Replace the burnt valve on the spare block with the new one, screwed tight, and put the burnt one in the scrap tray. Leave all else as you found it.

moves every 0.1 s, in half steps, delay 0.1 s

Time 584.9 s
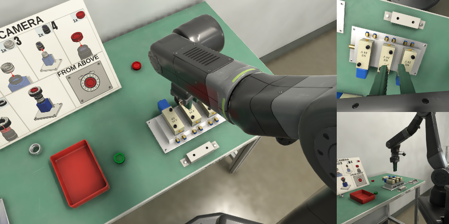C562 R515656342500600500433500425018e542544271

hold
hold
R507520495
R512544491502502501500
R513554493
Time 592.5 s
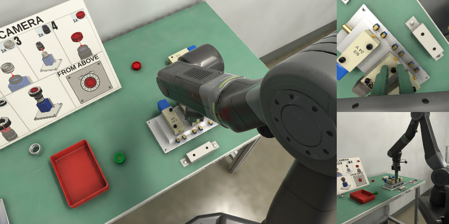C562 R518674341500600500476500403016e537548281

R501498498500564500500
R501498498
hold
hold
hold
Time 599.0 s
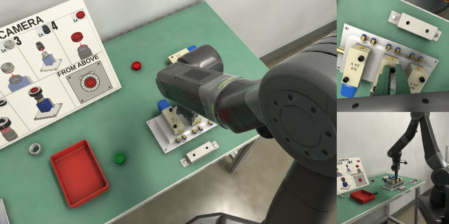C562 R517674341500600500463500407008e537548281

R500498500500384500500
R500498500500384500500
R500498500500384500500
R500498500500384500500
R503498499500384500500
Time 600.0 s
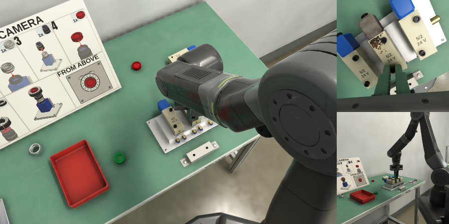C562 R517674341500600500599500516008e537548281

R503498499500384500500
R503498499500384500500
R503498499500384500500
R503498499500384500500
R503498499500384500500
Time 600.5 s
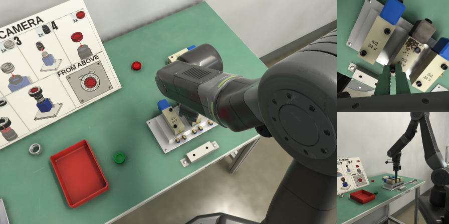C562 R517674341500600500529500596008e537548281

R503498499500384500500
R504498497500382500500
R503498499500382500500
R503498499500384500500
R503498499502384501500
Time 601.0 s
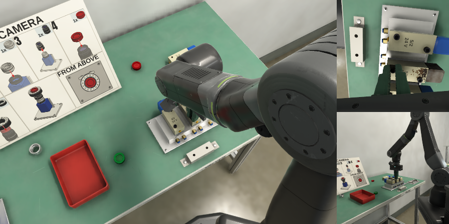C562 R517674341500600499427501568008e537548281

R501498498502392501500
R501498498500434500500
R501498498500478500500
hold
hold
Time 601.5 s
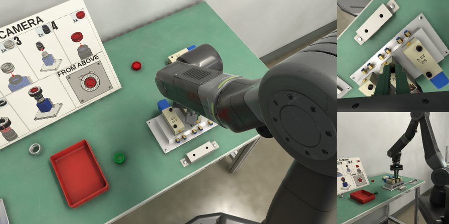C562 R517674341500600500401500512008e537548281

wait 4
R501496498500502500514
R501496498500512500508
R501496498500552500500
R501496498500594500500
R501496498500612500500
R501498498500616500500
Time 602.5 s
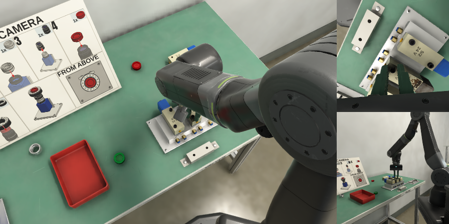C562 R517674341500600500413500548016e537548281

R503498499500616500500
R503500499500616500500
R501500498500616500500
R501500498500616500500
R501500498500616500500
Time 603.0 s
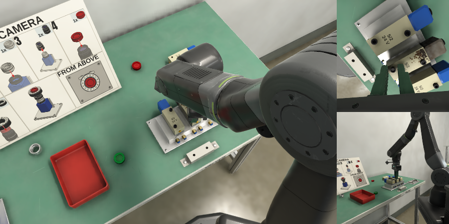C562 R517674341500600500505500600016e537548281

R503500499500616500500
R503498499500616500500
R501498498500616500500
R501498498500616500500
R501500498500616500500
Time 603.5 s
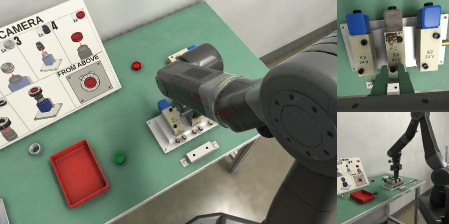C562 R517674341500600500592500540016e537548281

R501500498500616500500
R503498499500616500500
R503498499500616500500
R501498498502616501500
R501500498502616501500
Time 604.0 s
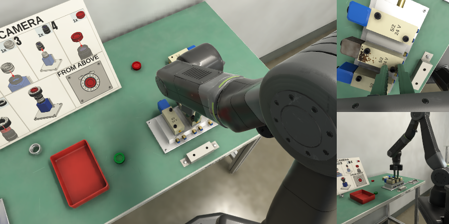C562 R517674341500600500576500436016e537548281

R503498499500616500500
R503498499500616500500
R501500498500616500500
R501500498500616500500
R501500498502608501484
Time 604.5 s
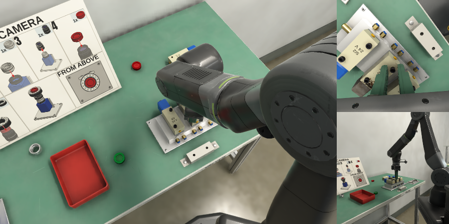C562 R517674341500600500476500403016e537548281

R501500498502564501500
R501498498500510500500
R500498500500452500500
R500498500500406500500
R500498500500386500500
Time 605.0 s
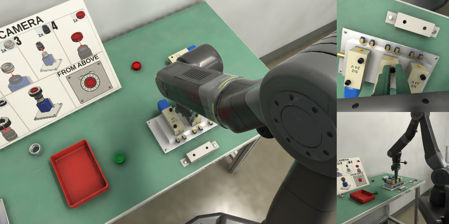C562 R517674341500600500445500417009e537548281

R500498500500384500500
R500498500499384502500
R500498500499384502500
R500496500500384500500
R500496500500384500500
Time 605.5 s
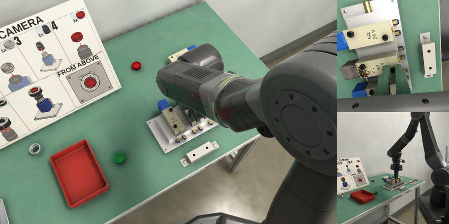C562 R517674341500600500549500413008e537548281

R501496498500384500500
R501496498502384501500
R501496498500384500500
R501496498500384500500
R501498498500384500500
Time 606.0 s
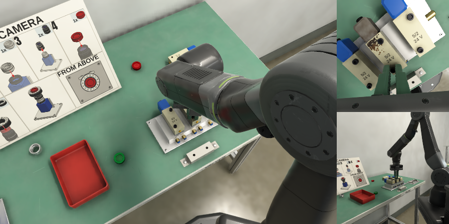C562 R517674341500600500600500505008e537548281

R501498498500384500500
R501496498500384500500
R501496498500384500500
R501496498500384500500
R500498500500384500500
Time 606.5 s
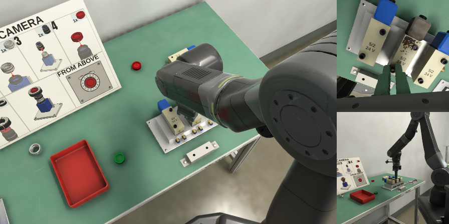C562 R517674341500600500529500596008e537548281

R500498500500384500500
R501498498500384500500
R502498501500384500500
R502498501500384500500
R502498501500384500500
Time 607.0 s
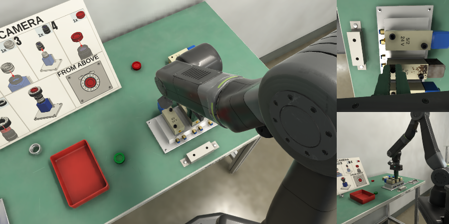C562 R517674341501600500435501576008e537548281

R502498501502384501500
R500498500502384501500
R500498500500392500515
R500496500500434500507
R500496500501488503500
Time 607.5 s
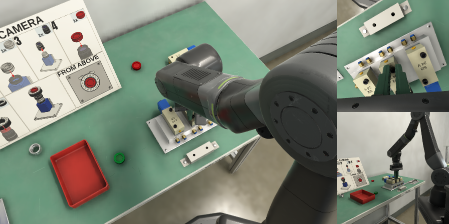C562 R517674341501600500403501478008e537548281

R500498500502550501500
R501500498500596500500
R501500498500614500500
R504498497500616500500
R504498497500616500500
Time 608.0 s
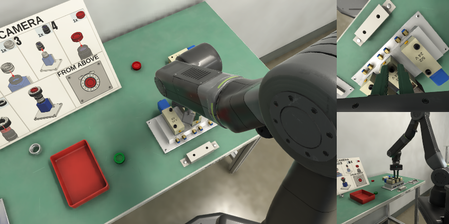C562 R517674341501600500404500528015e537548280

R501500498500616500500
R501500498500616500500
R503500499500616500500
R503500499500616500500
R501500498500616500500
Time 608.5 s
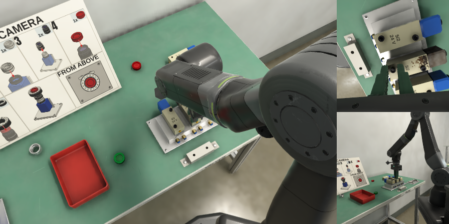C562 R517674341500600500483501598015e537548281

R501498498500616500500
R501498498500616500500
R501500498500616500500
R501500498500616500500
R502498496500616500500
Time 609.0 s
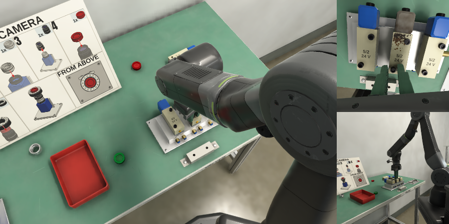C562 R517674341500600499581500559015e537548281

R504498497500616500500
R501498498500616500500
R500500500500608500485
R500500500502564501500
R501500498
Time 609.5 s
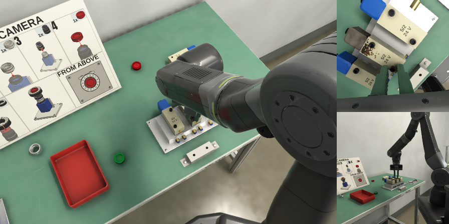C562 R517674341500600499590500456015e537548281

R502498496500500500500
R501498498
hold
hold
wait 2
R503498499500450500500
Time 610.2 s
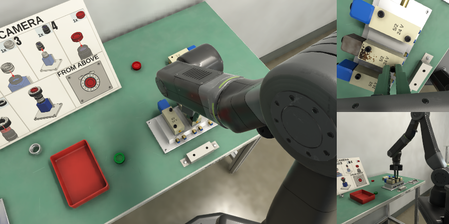C562 R517674341500600500586500449009e537548280

R503498499500402500500
R502498501500386500500
R502498501500384500500
R502498501500384500500
R502500501500384500500
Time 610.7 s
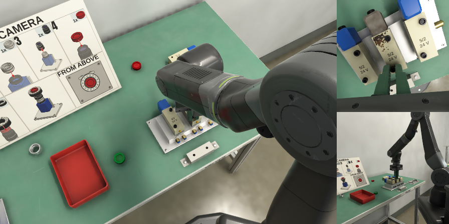C562 R517674341500600499596500528009e537548281

R502500501502384501500
R502500501502384501500
R502500501500384500500
R502500501500384500500
R502500501500384500500
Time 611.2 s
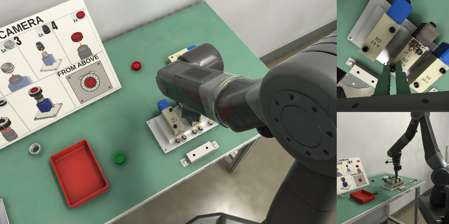C562 R517674341500600499518501598009e537548281

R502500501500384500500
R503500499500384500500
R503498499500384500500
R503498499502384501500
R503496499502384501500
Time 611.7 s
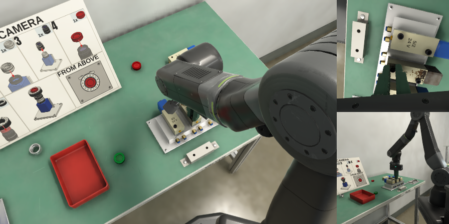C562 R517674341501600500420501560009e537548281

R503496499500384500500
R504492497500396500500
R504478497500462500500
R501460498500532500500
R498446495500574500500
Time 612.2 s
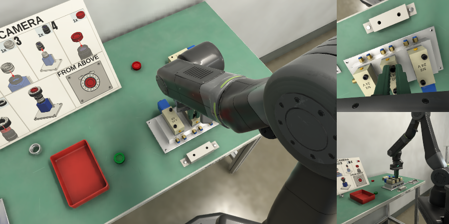C562 R518670341500600500401500483010e539547277

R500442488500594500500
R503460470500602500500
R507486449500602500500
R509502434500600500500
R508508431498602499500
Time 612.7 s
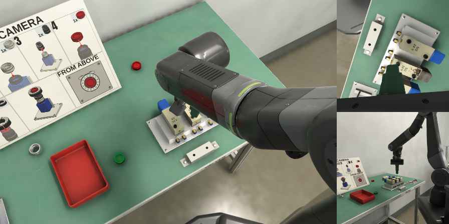C562 R518661335500600501420500560000e544543268

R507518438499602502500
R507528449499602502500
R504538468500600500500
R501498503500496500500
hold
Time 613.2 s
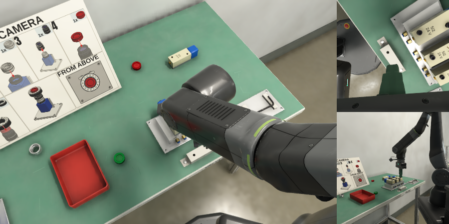C562 R519668320501600500502500600000e546542262

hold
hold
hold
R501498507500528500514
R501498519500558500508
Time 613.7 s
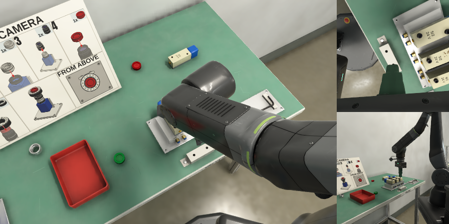C562 R519665322500600500486500599000e547542262

R501498528500580500500
R499500531500594500510
R498502533500600500500
R498502533500600500507
R495500534500600500500
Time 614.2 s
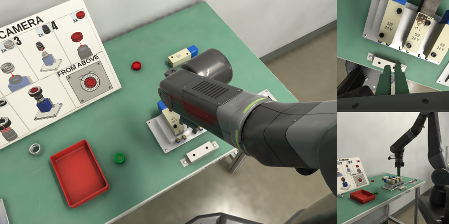C562 R518665330500600500564500577006e544543267

R495498534500600500510
R496500532500600500500
R497504530502602501512
R499510522502602501500
R499514513500600500500
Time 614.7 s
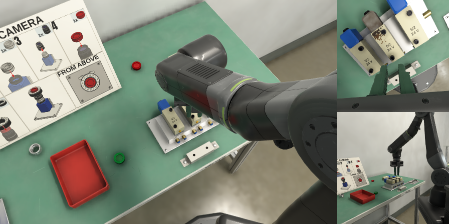C562 R517666340500600500598500481018e540546275

R500520509500598500500
R499524506500592500500
R501516503500558500500
hold
hold
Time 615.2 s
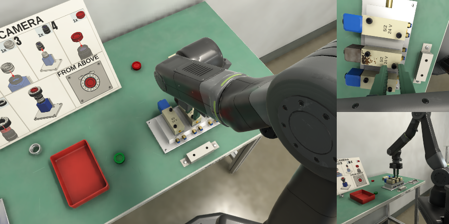C562 R517671342500600499568500427018e538547279

hold
R502508496
R505518496
R505518496502500501500
R504512497502500501482
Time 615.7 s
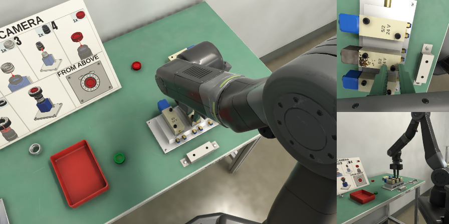C562 R517673341500600500568500427018e537548280

hold
hold
hold
hold
hold
R502498496500450500500
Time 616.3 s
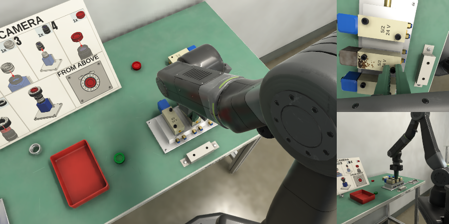C562 R517674341500600501568501427009e537548280

R502498496500400500500
R504498497500384500500
R503498499501384498500
R501498498501384498500
R502498496498384499500
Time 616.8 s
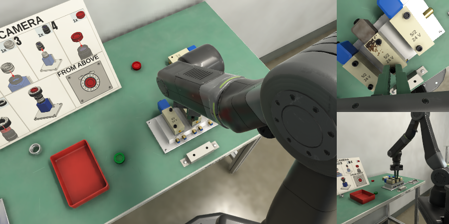C562 R517674341499600501600501499009e537548280

R503498499500382500500
R503498499500382500500
R504498497500384500500
R503498499500384500500
R501498498500384500500
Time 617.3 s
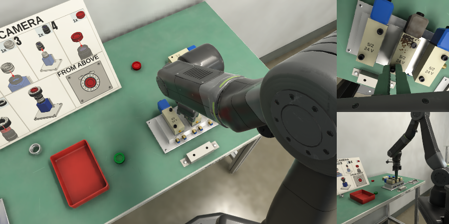C562 R517674341500600499545501589009e537548281

R501498498500382500500
R502498496500382500500
R502496496500384500500
R500496496500384500500
R501496494499382502500
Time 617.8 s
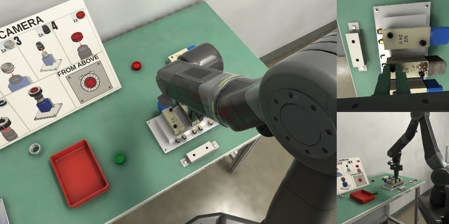C562 R517674341500600500440501580009e537548281

R503494495499382502500
R505492496500396500500
R505478496500460500500
R505458496500528500500
R503442495500568500500
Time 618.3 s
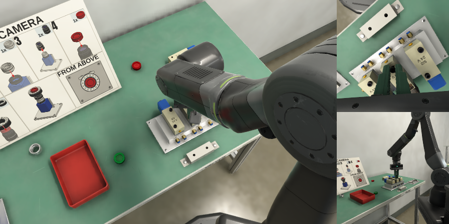C562 R518672341500600500400500505009e538547279

R500442488500584500500
R502462467500590500500
R505486446500592500500
R507502433500592500500
R508512431498592499500
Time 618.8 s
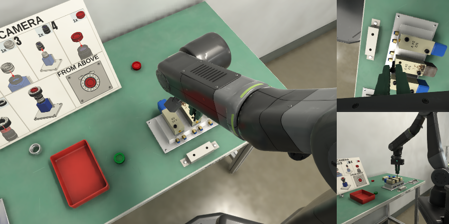C562 R518661334500600500432500573009e544543268

R507522438497592501500
R505532450499590502500
R502542467500588500500
R502548483500582500500
R501544494500564500500
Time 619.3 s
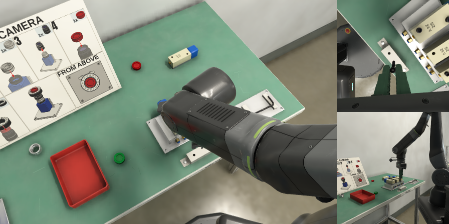C562 R519668319500600500512500599009e546542262

R504536497500546500500
R503520499500526500500
hold
hold
hold
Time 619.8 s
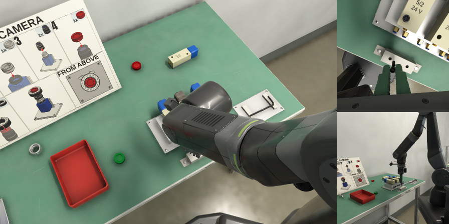C562 R519676318500600500548500588009e541543267

hold
hold
R502500501
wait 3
R501500498
R497502496
R495504497
R495504497
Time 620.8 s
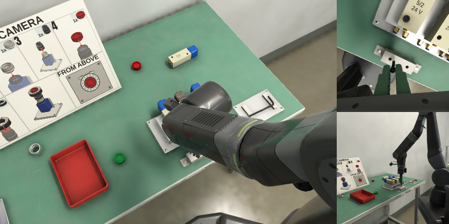C562 R519676318500600500547500588009e541544268

R496502495
R496502495
R496504495500508500500
R498506499500524500500
R500506500502534501500
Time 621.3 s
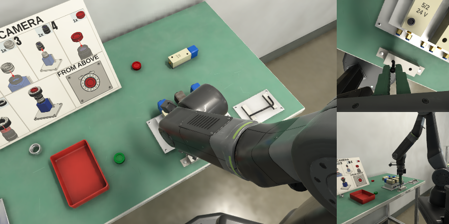C562 R517678317500600500550500587009e540544268

R502502501502538501500
R502500501499538502500
R502500501499538502500
R502500501500538500500
R502500501500536500500
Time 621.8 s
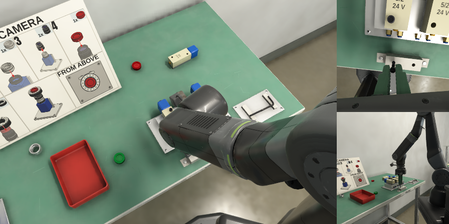C562 R517679318499600500577501564009e539544269

R500500500500536500500
R501498498500538500500
R503500499500538500500
R502504501500536500500
R502508501500536500500
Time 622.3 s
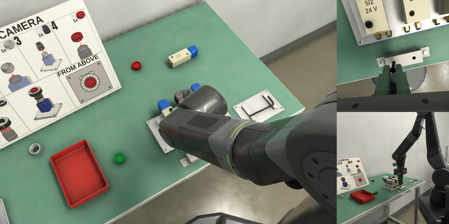C562 R517679318500600500594500533009e539544269

R503508499500538500500
R504508500500538500500
R504508500500536500500
R503510499502536501500
R504510497502538501500
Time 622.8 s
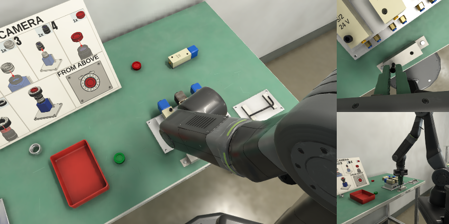C562 R518681318500600500600500498009e537545271

R504508497500538500500
R504508497500536500500
R501506498500528500500
hold
hold
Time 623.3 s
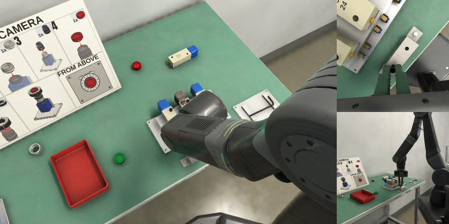C562 R518683318500600501594500465009e536546272

R501502498500500500500
hold
hold
R500500500
hold
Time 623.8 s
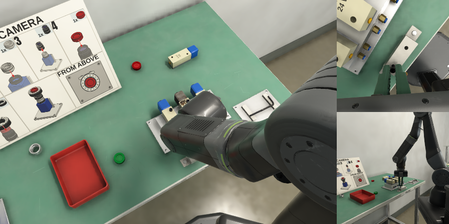C562 R518683318500600501593500463009e536546272

hold
R503500499
R503500499500500500514
R503500499500500500509
hold
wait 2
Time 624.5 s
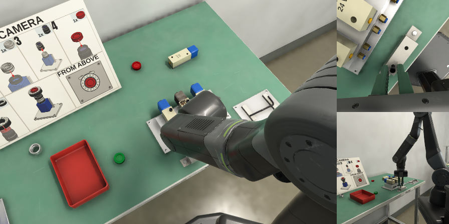C562 R518683318500600501593500464023e536546272

hold
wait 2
R500498500
R500494500
R501482498500510500500
R502458501500536500500
